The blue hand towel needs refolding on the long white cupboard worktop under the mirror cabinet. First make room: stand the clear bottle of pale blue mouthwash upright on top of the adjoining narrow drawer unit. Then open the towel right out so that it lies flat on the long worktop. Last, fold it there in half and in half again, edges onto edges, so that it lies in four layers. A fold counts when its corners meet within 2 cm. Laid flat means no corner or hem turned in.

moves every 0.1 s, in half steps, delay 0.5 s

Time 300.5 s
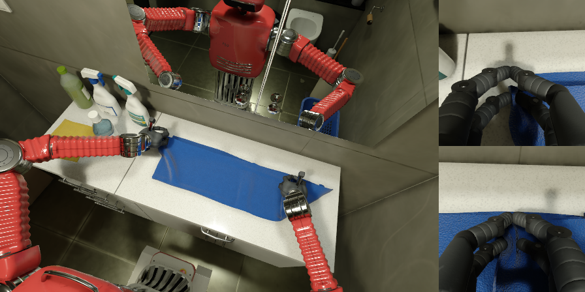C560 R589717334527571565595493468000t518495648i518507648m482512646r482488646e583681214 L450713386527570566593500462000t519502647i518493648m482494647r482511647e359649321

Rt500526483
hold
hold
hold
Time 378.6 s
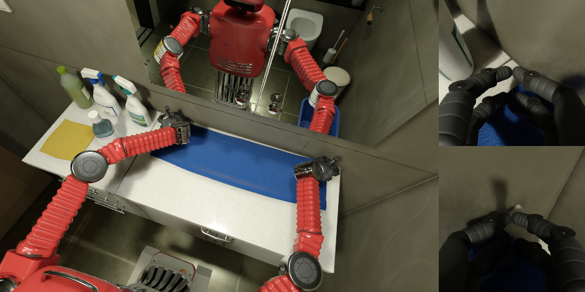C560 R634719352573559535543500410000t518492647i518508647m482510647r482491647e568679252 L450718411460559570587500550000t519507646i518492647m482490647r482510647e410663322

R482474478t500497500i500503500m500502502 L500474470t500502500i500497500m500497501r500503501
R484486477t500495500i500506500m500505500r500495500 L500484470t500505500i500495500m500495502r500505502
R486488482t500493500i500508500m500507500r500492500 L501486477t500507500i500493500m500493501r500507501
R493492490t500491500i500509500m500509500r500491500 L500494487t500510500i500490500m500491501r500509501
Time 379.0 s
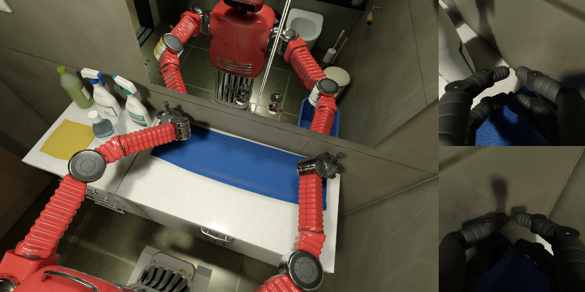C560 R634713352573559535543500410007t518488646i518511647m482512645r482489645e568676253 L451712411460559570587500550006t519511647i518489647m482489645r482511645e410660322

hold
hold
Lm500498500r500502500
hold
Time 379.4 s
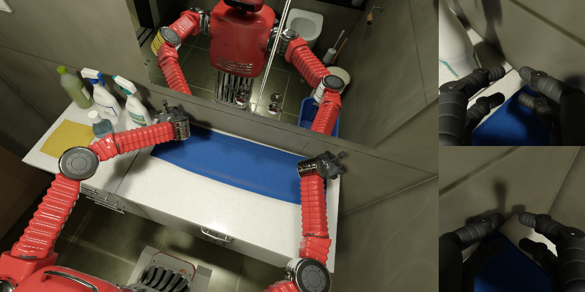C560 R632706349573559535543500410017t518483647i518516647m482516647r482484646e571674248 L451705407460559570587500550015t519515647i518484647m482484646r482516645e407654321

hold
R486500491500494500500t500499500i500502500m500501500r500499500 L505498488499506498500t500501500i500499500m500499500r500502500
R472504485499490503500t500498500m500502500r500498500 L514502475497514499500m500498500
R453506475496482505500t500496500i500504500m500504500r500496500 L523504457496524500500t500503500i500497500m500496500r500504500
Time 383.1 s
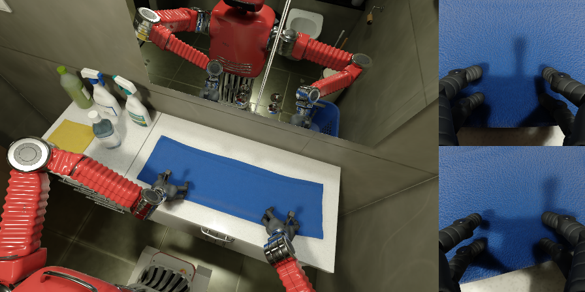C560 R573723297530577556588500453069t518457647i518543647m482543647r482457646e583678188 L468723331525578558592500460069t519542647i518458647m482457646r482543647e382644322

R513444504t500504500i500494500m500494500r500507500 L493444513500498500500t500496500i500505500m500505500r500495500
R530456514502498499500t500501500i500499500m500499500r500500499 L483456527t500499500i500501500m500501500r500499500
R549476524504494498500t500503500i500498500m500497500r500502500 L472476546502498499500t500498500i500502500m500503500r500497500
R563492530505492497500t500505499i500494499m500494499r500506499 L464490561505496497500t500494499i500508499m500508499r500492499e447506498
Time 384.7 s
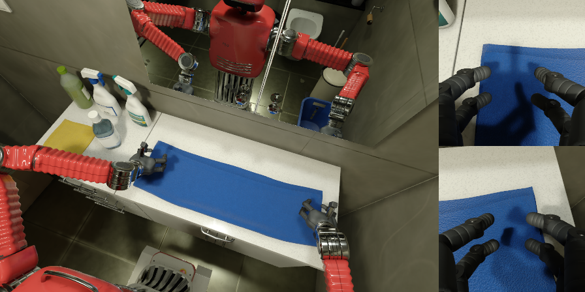C560 R606711306524573564593501465039t518471646i518526646m482525646r482474646e583677187 L446711357523573564594500466049t519533646i518468646m482467646r482533646e355643317

Lt500498500i500502500m500502500r500498500
Lt500503501i500496501m500497501r500503501
Ri500501500
hold
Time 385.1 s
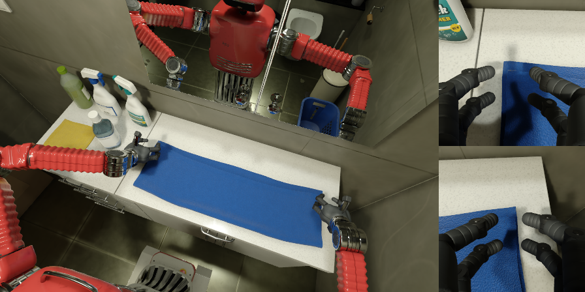C560 R618711312522571567595501468027t518477645i518520645m482519645r482480645e584676193 L440711368523571567595500468039t519528647i518472647m482471646r482529646e348647316

L502496499
R500504509 L506502508
R500512522 L514512518
R498522539 L522524529
R496526545 L526528536
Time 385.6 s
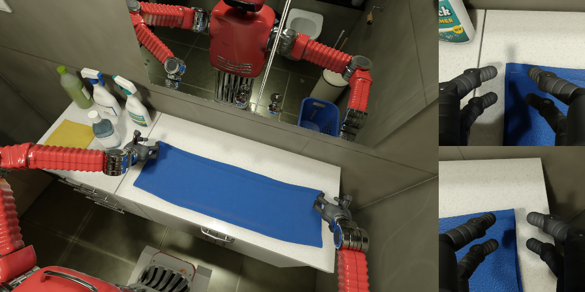C560 R619711313522571567595500468036t518474647i518526646m482526646r482474647e584676194 L439711369522571567595500468036t519526647i518474647m482474646r482526646e348647316

R498528535 L519528528
R498526519 L512526514502500499500e519512510
R498522505 L504522503
R500520500t500502500i500499500m500499500r500501500 L502516499t500498500i500502500m500502500r500499500
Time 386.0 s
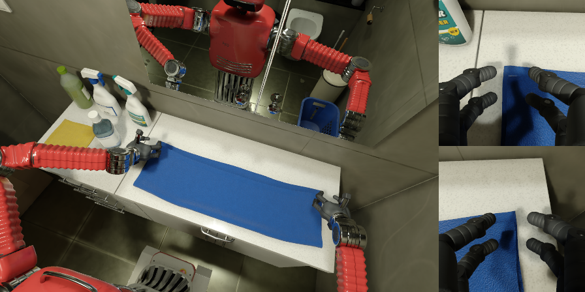C560 R619714316522571567595501468036t518474647i518526646m482526646r482474647e584676196 L441713372522571567595500468036t519526647i518474647m482474647r482526646e349648317

R499510498t500503499i500496499m500496499r500504499 L499510498t500497499i500504499m500504499r500496499
R497502499t500508498i500489497m500490497r500511497 L501504497t500492498i500511497m500511497r500489497
Rt500502500i500498500m500498500r500502500 Lt500498500i500502500m500502500r500498500
R497498499t500501500i500498500m500498500r500502500 L503496496t500498500i500503500m500503500r500497500
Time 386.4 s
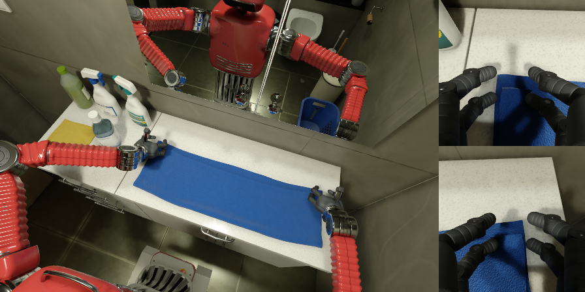C560 R618720322522571567595501468036t518474647i518526646m482526646r482474647e584677203 L445720377522571567595500469037t519526647i518474647m482474647r482526646e355652321

R496498500t500509498i500488497m500488497r500512497 L504496498t500491497i500513496m500513496r500487496
Rt500502501i500499501m500500501r500501501 L504496498t500499501i500501501m500501501r500499501
R496498500t500502501i500499501m500498501r500502501 L504498498t500498502i500501502m500501502r500499502
R496496500t500501500i500498500m500498500r500503500 Lt500500502i500498503m500499503r500501503
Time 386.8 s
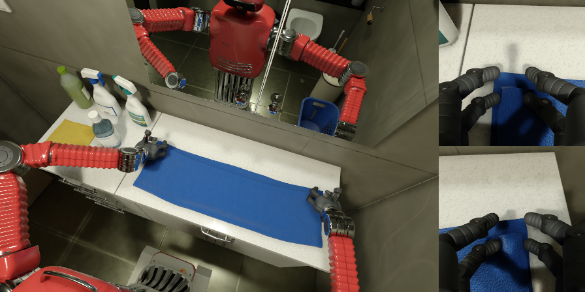C560 R618722323522571567595500468025t518479645i518520645m482520645r482480645e584678204 L445722377523571567595500468025t519521645i518480645m482480645r482520645e356653321

R496496500t500512496i500483494m500483494r500516494 L503496496t500496500i500502501r500498501
R496496500t500502500i500499501m500500501r500500501 Lt500493498i500509497m500509497r500491497
Rt500501501i500501502m500500502r500500502 L504496498t500486494i500520491m500520491r500480491
R497498499i500504502m500501501r500500501 L504498498t500499500i500502500m500502500r500498500
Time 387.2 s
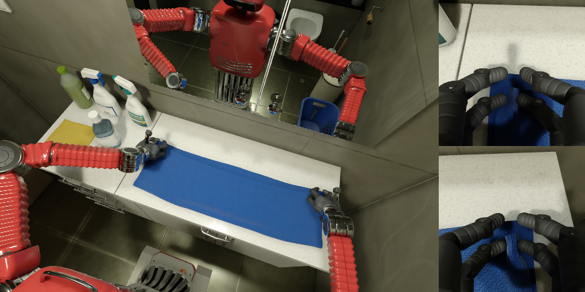C560 R618723323522571567595500468016t518483646i518515645m482516645r482485645e584678204 L446722377522571567595500468016t519517645i518486645m482485645r482515645e356653321

R496498500t500508497i500488495m500486495r500513495 Lt500500502i500499503m500496502r500505502
Rt500501501i500499501m500499501r500501501 L501498497t500501503i500497504
R497496499t500502501i500500502m500498501r500502501 L501496497t500498501i500502501
Rt500500502i500501503m500503501r500497501 Lt500496500i500505500
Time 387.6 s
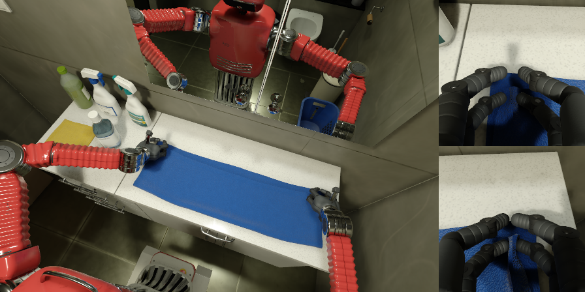C560 R617722323522571567595501468005t518489645i518509644m482512645r482488645e584678204 L446722377523571567595500468008t519513646i518489645m482488645r482511645e357653322

Rt500503500i500498501 L502496499t500495500i500505500
Rt500504500i500496500 Lt500495500i500505500
R499492498t500504500i500495500 L499492498t500495500i500506500
R502486499t500504500i500495500 L497484499t500494499i500506499
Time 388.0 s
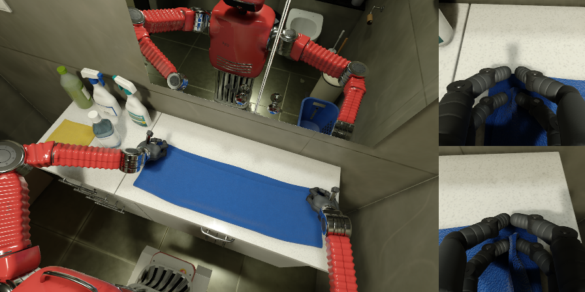C560 R616723323522571567595500468001t518490645i518507644m482512646r482489646e584678204 L447722376522571567595500468003t519510647i518491647m482488646r482513646e358653322

R502470499t500505500i500494500 L496470502t500494497i500509496m500506498r500495499
R504460500t500506499i500493499 L497462504t500485492i500521488m500518492r500482493
R504460500t500505498i500492497m500496499r500503499 L496462502t500477487i500533479m500529485r500471485
R503470501t500515492i500478488m500481492r500518492 L496468502t500473483i500538472m500530481r500470481
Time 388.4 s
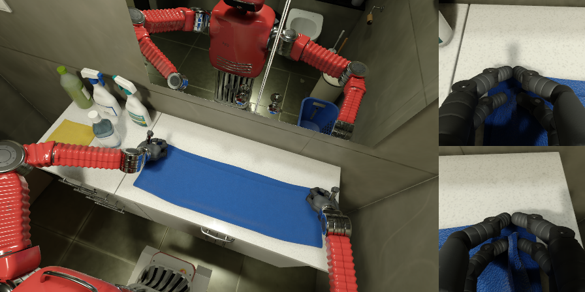C560 R616722323522571567595500468000t518493646i518507647m482514647r482488646e584678204 L447722376522571567595500468000t519507647i518494648m482487646r482513646e358653322

R502482499t500523486i500466477m500469483r500530484 L498482501t500474483i500535473m500527483r500473482
Rt500527483i500461472m500467480r500533480 Lt500481488i500528481m500518489r500481489
L499496498t500488492i500518488m500509495r500490494
R500496500 L499496498t500496497i500508495m500499500r500500499
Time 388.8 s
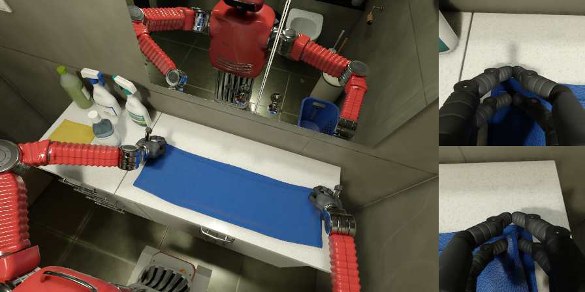C560 R617717323522571567595500468000t518494648i518506649m482514647r482487646e584677204 L447716377523571567595500468000t519505647i518495648m482495643r482506644e357651321

Lt500499499i500503498m500495502r500505502
R499496498 Lr500504501
Lt500499498
Li500504498m500499500r500501500
L499498498r500499500
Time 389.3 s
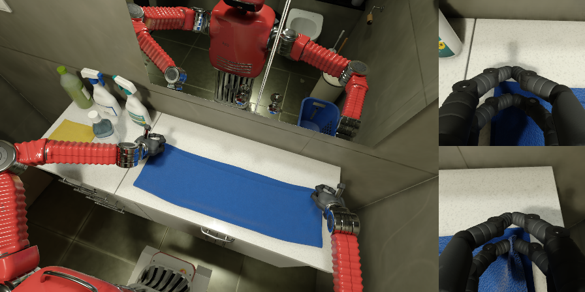C560 R617714324522571567595501468000t518496647i518505648m482509645r482492645e584676205 L446714377522571567595500468000t519505646i518495647m482496643r482506644e356649320

L498500496t500498499m500501500e502496499
L498502496t499500500i500500499m500500501r500500501e502496499
L498502496t500506500i500494500m500497501r500502501
L495506496t500511501i500488501m500493502r500506502
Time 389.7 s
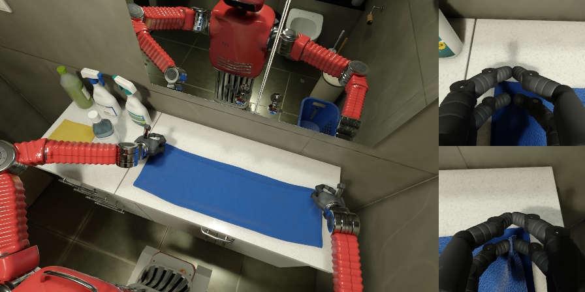C560 R617714324522571567595500468000t518496647i518505648m482509645r482492645e584676205 L446714377523571567595500468000t519506646i518494647m482491645r482510645e356649320

L495506496499500498500t500507501i500492501m500496501r500503501
L497504495t500506501i500492501m500495501r500505501
L498504496t500503500m500496500r500504500
L498506496t500506500i500494500m500493500r500507500
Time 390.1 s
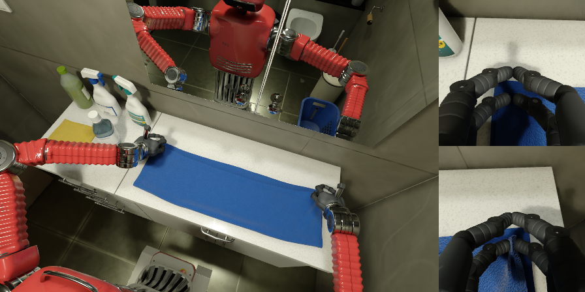C560 R617714324522571567595500468000t518496647i518505648m482509645r482492645e584676205 L446714377523571567595500468000t519507645i518494646m482491645r482510645e356649320

L497506495499500498500t500502500i500498500m500497500r500503500
L497504495t500504500i500496499m500495500r500505500
L497504495t500502500i500497500
L498506496t500505500i500494500m500494500r500506500
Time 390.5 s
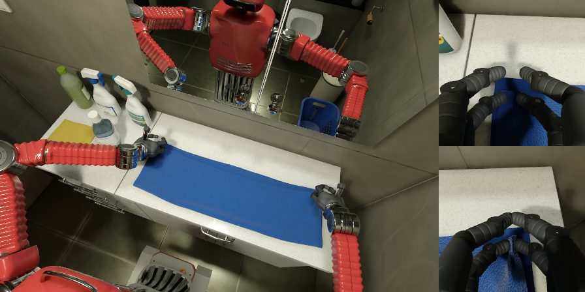C560 R617714324522571567595500468000t518496647i518505648m482509645r482492645e584676205 L446716377523571567595499468016t518516646i518484647m482486646r482514646e355650320

L498508496t500502500i500498500m500497500r500503500
L498512496t500503500i500497500m500496500r500504500
L498518496t500501500i500499500m500498500r500502500
L499516498r500501500
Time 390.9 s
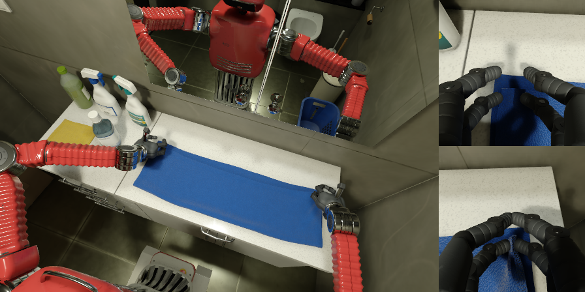C560 R617714324522571567595500468000t518496647i518505648m482509645r482492645e584676205 L445717376524571566595498469025t518521646i518480647m482481646r482519646e355651320

L500508500t500499500i500502500m500502500r500498500
L502502499501500497500i500504499m500503499r500497499
L503498496t500492498i500512497m500512497r500489497
L503496496500500500500t500498500i500502500m500502500r500498500
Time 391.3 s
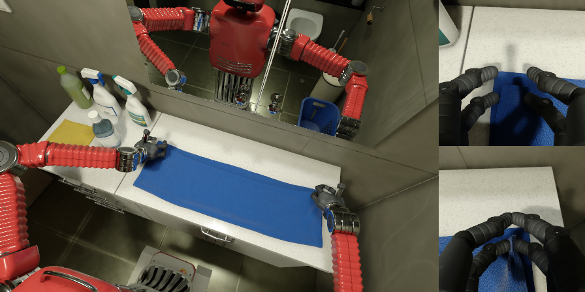C560 R617714324522571567595500468000t518496647i518505648m482509645r482492645e584676205 L445720376524571566595498468033t518525646i518476647m482476647r482524647e355652321

Lt500497501i500502501m500503501r500497501
L502496499t500498502i500500502m500501502r500499502
L504498498t500496501i500503501m500503501r500497501
Lt500495500i500504500m500504500r500496500
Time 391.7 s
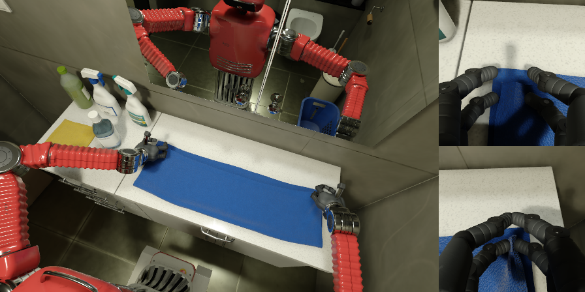C560 R617714324522571567595501468000t518496647i518505648m482509645r482492645e584676205 L445723376524571567595497468033t518525646i518477647m482476646r482524646e355654321

L503498496t500494498i500509497m500508497r500492497
L503498496t500498500i500502500m500502500r500499500
Lt500496500i500504500m500503500r500497500
L504496498t500496500i500503501m500503501r500498501
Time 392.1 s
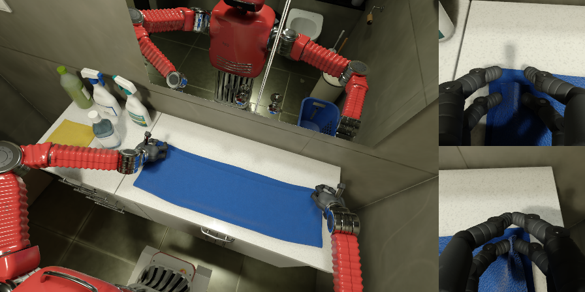C560 R617714324522571567595500468000t518496647i518505648m482509645r482492645e584676205 L446723375524571567595497468024t518520647i518481647m482481647r482519646e355654321

Lt500495500i500504500m500504500r500497501
L504498498t500495500i500505500m500505500r500496500
Lt500496500i500505500m500505500r500495500
Lt500495500i500505500m500506500r500495500
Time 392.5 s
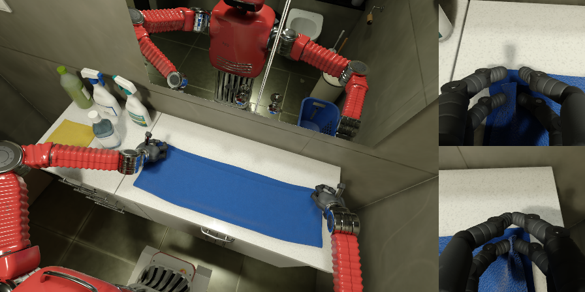C560 R617714324522571567595500468000t518496647i518505648m482509645r482492645e584676205 L446723375524571566595497468011t518514646i518488646m482486646r482514645e356654322

Lt500495500i500505500m500507499r500495500
L499496498t500495500i500506500m500508499r500493500
L499494498t500494499i500507499m500504498r500492499
L498482501t500493497i500511495m500512495r500489495
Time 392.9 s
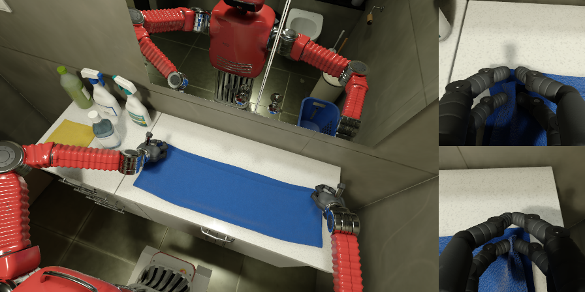C560 R617714324522571567595500468000t518496647i518505648m482509645r482492645e584676205 L447723375524571566595497468003t518509647i518491647m482488647r482513647e357654322

L497470504501500502500t500484492i500523488m500525488r500477488e501476493
L497460504502500504500t500476486i500534478m500537478r500467479e505474493
L499462503502500504500t500473482i500539472m500541472r500462474
L498474501t500473483
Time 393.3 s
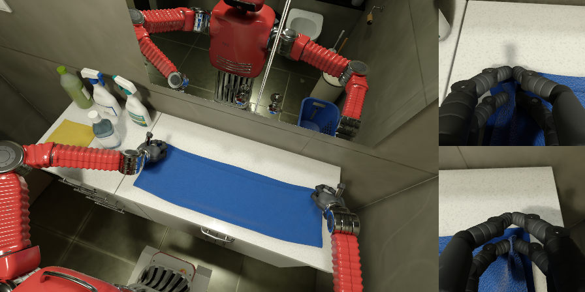C560 R617714324522571567595500468000t518496647i518505648m482509645r482492645e584676205 L447722375524571566595497468000t518506648i518493648m482489649r482511648e357654322

L498486501m500540473
hold
hold
hold
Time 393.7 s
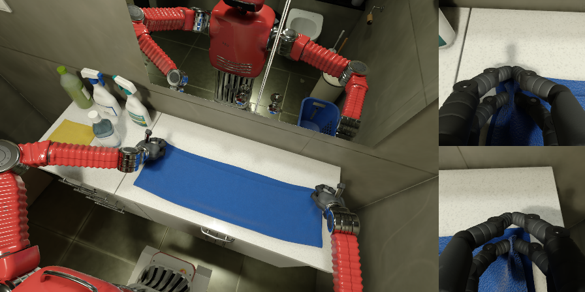C560 R617714324522571567595500468000t518496647i518505648m482509645r482492645e584676205 L447719375523571567595498468000t518505647i518494648m482490648r482509648e357650321

hold
hold
hold
hold
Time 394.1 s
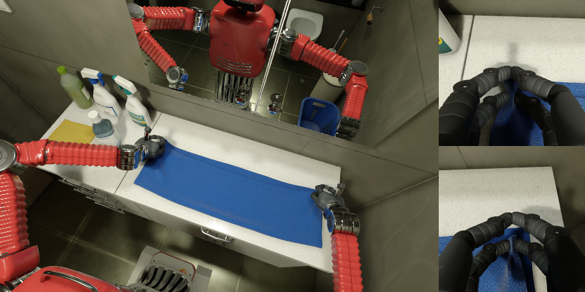C560 R617714324522571567595500468000t518496647i518505648m482509645r482492645e584676205 L447715376523571567595499469000t518503647i518494648m482491648r482509647e357649320

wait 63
L498506496
L497516495
L495526496
L495528496t500475484i500538473r500462475
L495518496t500482489i500529481m500531481r500470482
L495506498t500493496i500514492m500517492r500484493
L495498498t500505500i500498498m500501498r500499499
L496496500t500502500i500499499m500503498r500497499
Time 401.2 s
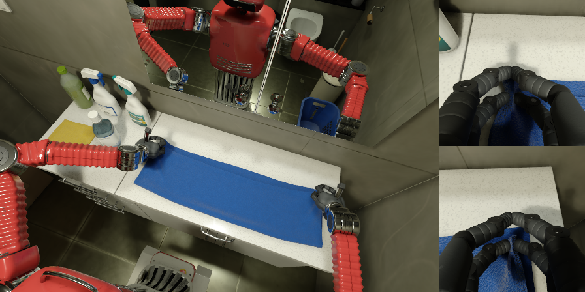C560 R617714324522571567595501468000t518496647i518505648m482509645r482492645e584676205 L447716375523571567595499469000t518503647i518494648m482491648r482509647e356650321

L496496500t500504500i500496500m500501498r500499499
L496496500t500502500i500498500m500503498r500498499
L496498500t500505500i500496500m500500498r500501498
L496496500t500501500i500499500m500502498r500499498
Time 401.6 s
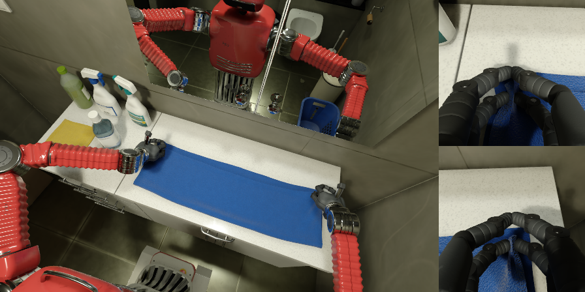C560 R617714324522571567595501468000t518496647i518505648m482509645r482492645e584676205 L446721375523571567595499469000t518504647i518494648m482491648r482509647e356652321

L496496500t500504500i500496500m500498499r500502499
L495496498t500501500i500498500m500499499r500501499
L495498498t500505500i500495500m500495499r500504499
L495496498t500502500i500498500m500498500r500502499
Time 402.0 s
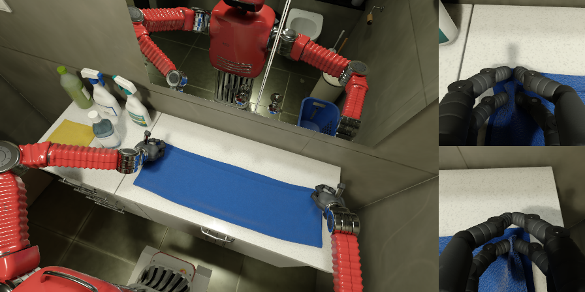C560 R617714324522571567595501468000t518496647i518505648m482509645r482492645e584676205 L445721375523571567595499468002t518509647i518491647m482489647r482511648e355652321

L495488496t500504500i500495500m500495501r500505500
L494478489t500506500i500493500m500493501r500507501
L493468483t500509500i500490500m500491501r500509501e490478489
L493466481t500510500i500490500m500490501r500509501
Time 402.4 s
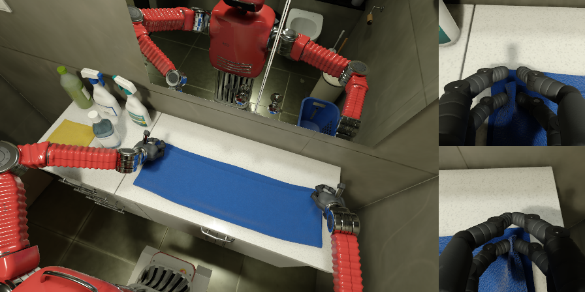C560 R617714324522571567595500468000t518496647i518505648m482509645r482492645e584676205 L444721375523571567595499468009t518512647i518488647m482488646r482513646e355653321

L495476487
L498488492m500496500
hold
hold
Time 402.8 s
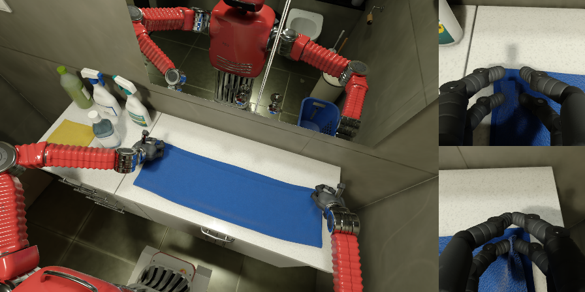C560 R617714324522571567595500468000t518496647i518505648m482509645r482492645e584676205 L443719375523571567595499468018t518517647i518483647m482483646r482518646e353652320

hold
L504504507
L508512516
L511520521
